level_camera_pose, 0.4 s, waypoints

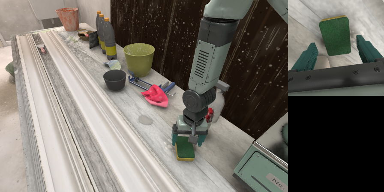R 164 527 366, 0 100 0, -100 0 4, 88. Camera 1288, 0 63 77, 100 0 0
R541632342500600500400500504088

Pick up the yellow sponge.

R541633341500600500400500504085
